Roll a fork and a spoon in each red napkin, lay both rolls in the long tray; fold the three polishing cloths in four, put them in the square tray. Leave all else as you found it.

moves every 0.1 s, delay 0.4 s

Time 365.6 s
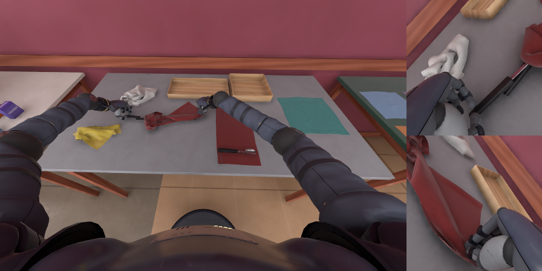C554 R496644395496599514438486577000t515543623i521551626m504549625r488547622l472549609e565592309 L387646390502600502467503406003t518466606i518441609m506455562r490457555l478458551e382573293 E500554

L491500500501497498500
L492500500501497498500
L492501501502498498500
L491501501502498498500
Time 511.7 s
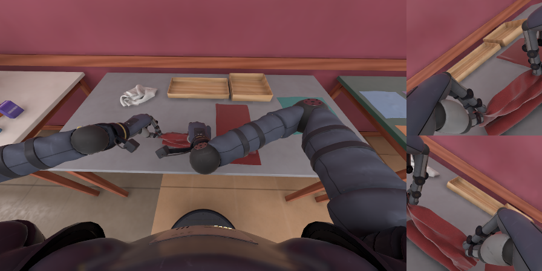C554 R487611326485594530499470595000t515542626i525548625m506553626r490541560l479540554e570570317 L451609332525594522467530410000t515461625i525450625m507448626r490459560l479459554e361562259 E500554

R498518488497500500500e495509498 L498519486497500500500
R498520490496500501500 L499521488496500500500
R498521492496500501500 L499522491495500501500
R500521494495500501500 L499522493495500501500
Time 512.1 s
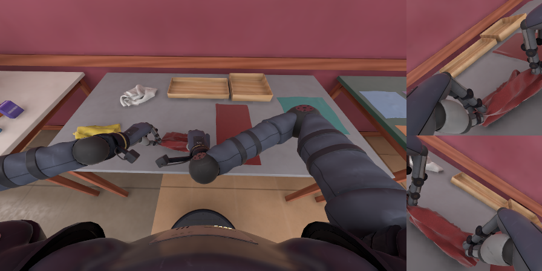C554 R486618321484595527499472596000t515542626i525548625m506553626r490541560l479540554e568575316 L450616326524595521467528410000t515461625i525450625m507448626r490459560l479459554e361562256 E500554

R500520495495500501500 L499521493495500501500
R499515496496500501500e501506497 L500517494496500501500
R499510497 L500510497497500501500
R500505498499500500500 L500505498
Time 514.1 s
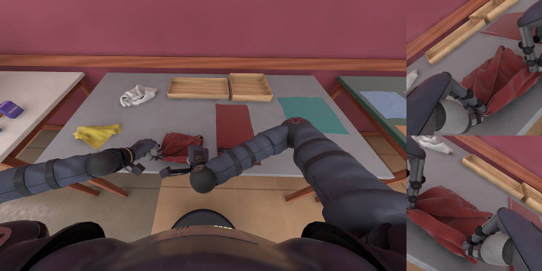C554 R485633314482597517500483599000t515542626i525548625m506553626r490541560l479540554e567584313 L449632319522597509467516407000t515461625i525450625m507448626r490459560l479459554e361566256 E500554

R500511499496500501500 L500512498495500501500
R500511499496500501500 L500511499496500501500
R500508499497500500500 L500508499497500500500
R500505500498500500500 L500505499498500500500
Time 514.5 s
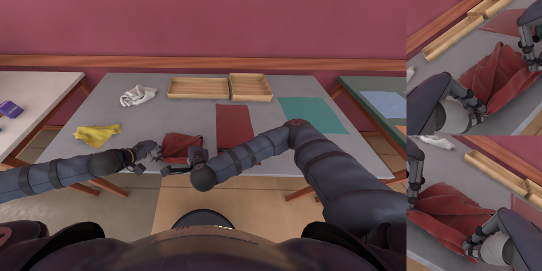C554 R484636314481597512500487599000t515542626i525548625m506553626r490541560l479540554e568585312 L449635318522597506467513407000t515461625i525450625m507448626r490459560l479459554e362567257 E500554

hold
L500501499
hold
hold
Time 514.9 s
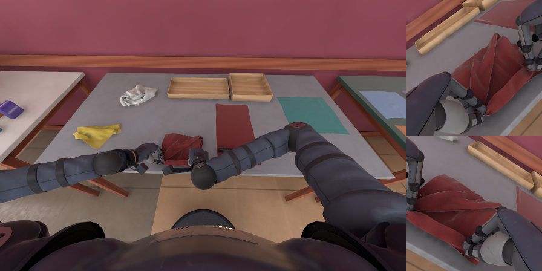C554 R484640313481598507500493600000t515542626i525548625m506553626r490541560l479540554e570587311 L449640317521598500467507406000t515461625i525450625m507448626r490459560l479459554e362569258 E500554

hold
Rt500506498i499499499m500498498r500500501l500500501 Lt501493498i498502499m500501499r499500501l500500501
Rt500495500i501508501m500507499r500500502l500500502 Lt501504499i499492501m500492500r500500502l500501502
Rt500486499i500519501m500516499r500499505 Lt501514499i500483501m500483500l500501504
Rt501481499i500521501m500517500r500499505l500500502 Lt500517499i500484499m500483500r500500502l500501504
Ri500516499r500499503 Li499486499r500500502
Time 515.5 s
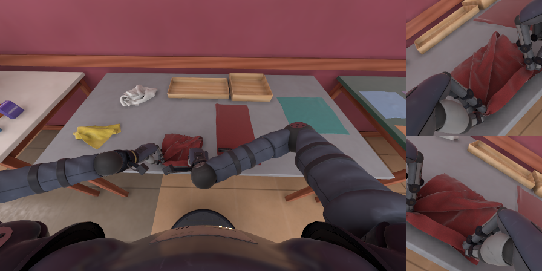C554 R484640314480598507500493600000t515542626i525548625m506553626r490541560l479540554e570587311 L449640317521598500467507406000t515461625i525450625m507448626r490459560l479459554e363569259 E500554

Ri499509499r500500502l500500502 Lt500506500
Lr500500502
Lr500500502
Rl500499501
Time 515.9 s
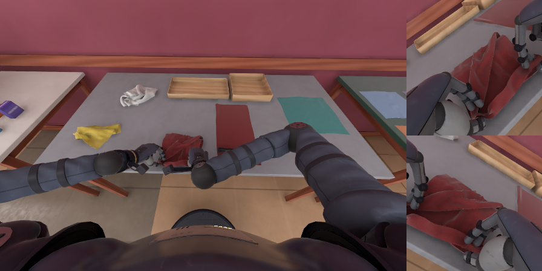C554 R484640314480598507500493600019t515531625i524563627m506567625r491540565l479540557e570587311 L449640317521598500467507406022t515472625i525436626m507433625r490459562l478461558e363569258 E500554

Lr500500502
hold
hold
hold
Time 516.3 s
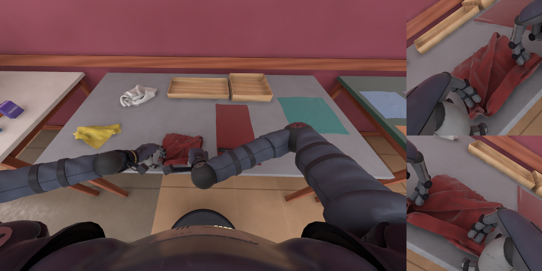C554 R484640314480598507500493600034t515523625i523572626m506571625r491540566l478540558e570587311 L449640317521598500467507406034t515478624i524429625m507429625r490459565l478461559e363569258 E500554

hold
hold
hold
R501491500498499500500e502492503 L500491501498500500500
R502482500496499501500e505487505 L500482501496500501500
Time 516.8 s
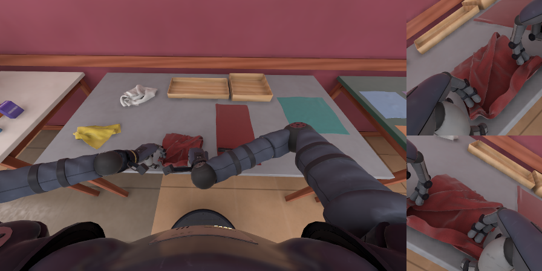C554 R484640314480598507500493600034t515522625i523572626m506571625r491540566l478539559e570587311 L449640317521598500467507406034t515478624i524429625m507429625r490459566l478461559e363569258 E500554

R502479500495500501500e505488504 L500479501495500501500
R502482500495500501500e504489503 L500481500495500501500
R501489501e502494501 L500489500
R500496501 L500497500
hold
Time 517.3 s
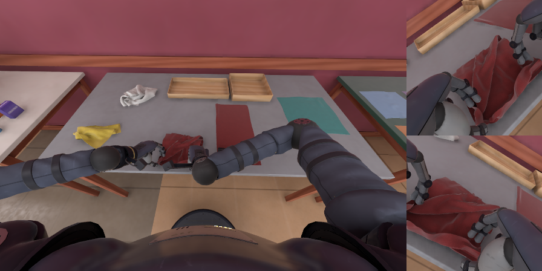C554 R485635313480598503499497600034t515522625i523572626m506571625r491540566l478539559e571584312 L449635317520598496467503406034t515478624i524429625m507429625r490459566l478461559e362567259 E500554

hold
hold
R508497503500500499500 L504497505500499501500t500508500i500492500m500491500
R517494507 L508495511501497503500t500517500i500483500m500483500
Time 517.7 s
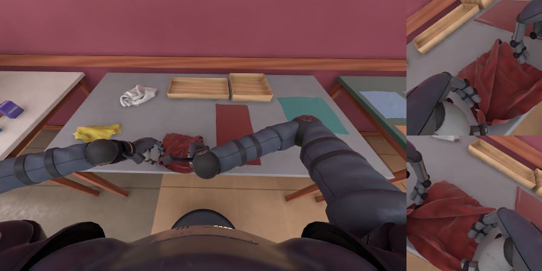C554 R485631314479598499499500600034t515522625i523572626m506571625r491540566l478539559e573582313 L449631317520598493467500406034t515478624i524429625m507429625r490459566l478461559e362565260 E500554

R524491511500499499500 L512494517501496505500t500523500i500477500m500477500e510509526
R528489513500498499500 L514492520501495506500t500520500i500482500m499481500e513509531
R530488514500498499500 L514491521502494506500i500489500e516509532
R529488514500498499500 L514492521502494505500i500496500
R529488513500497499500 L515495520502495505500m500499500
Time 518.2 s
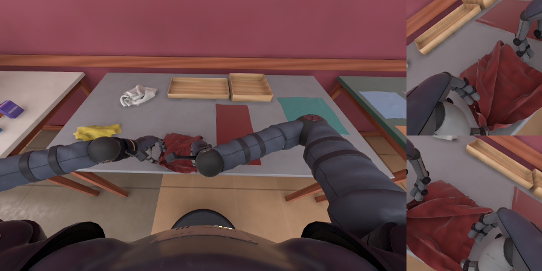C554 R489630315480598499499500600034t515522625i523572626m506571625r491540566l478539559e577580312 L451630319518598494469499405050t515485625i524420625m507420625r490459566l478461559e364567263 E500554

R529488514500497499500e534480485 L516497520501496505500
R529489515500495499500e534480482 L517501520501497504500
R529490517500492500500e534482477 L517504520501498503500
R529491518500491500500e533482475 L517505519501499503500
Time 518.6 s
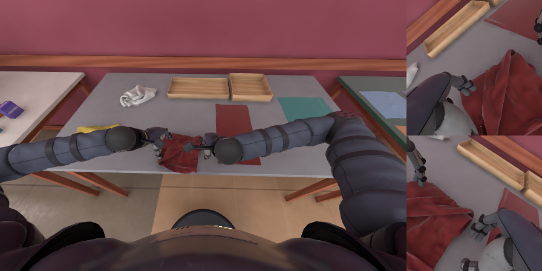C554 R501625321481598499496500600034t515522625i523572626m506571625r491540566l478539559e591573308 L456627329510599497477499403089t515505625i524401626m506401626r490459566l478461559e370571277 E500554

R527491517500491500500 L516504518501499503500
R521493513500493500500 L512503514501499503500
R514495509500496500500 L508502509
R506498505 L503501505
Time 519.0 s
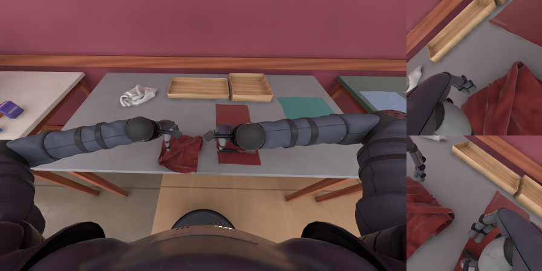C554 R514620328483598498488500599034t515522625i523572626m506571625r491540566l478539559e607564300 L463627338504600498482499402089t515506625i524401626m506401626r490459566l478461559e379575289 E500554

R501499501
R500500499500500500500 L500500500
R500500500
hold
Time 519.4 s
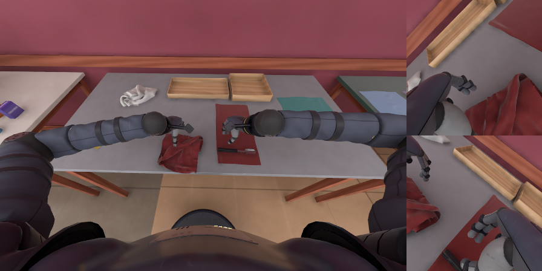C554 R524617334483598496477501597034t515522625i523572626m506571625r491540566l478539559e616559291 L469629344500600499483499401089t515506625i524401626m506401626r490459566l478461559e387578295 E500554

hold
L499504500
L499509500
L499513500
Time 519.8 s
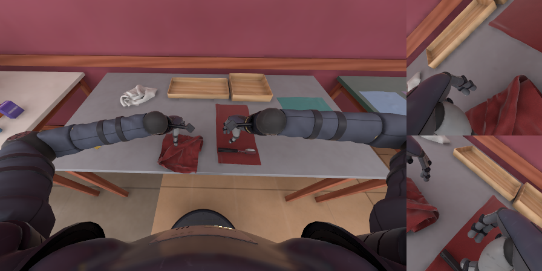C554 R524617334483598496477500597034t515522625i523572626m506571625r491540566l478539559e616559291 L469629345500600500483500401089t515506625i524401626m506401626r490459566l478461559e387578296 E500554

L500515501
L500516501
L500516500
L500517500e502505499
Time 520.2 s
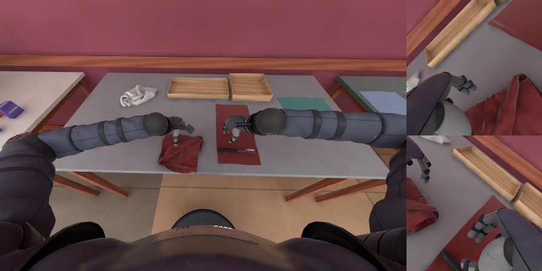C554 R524617334483598496477500597034t515522625i523572626m506571625r491540566l478539559e616559291 L469631345500600500483500401089t515506625i524401626m506401626r490459566l478461559e387579295 E500554

L500516500e502504500
L500512500
L500508499
hold
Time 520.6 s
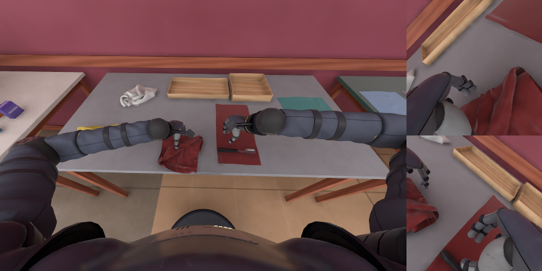C554 R524617334483598496477500597034t515522625i523572626m506571625r491540566l478539559e616559291 L469638345500600499483499401089t515506625i524401626m506401626r490459566l478461559e388582294 E500554

hold
L500500500
hold
hold
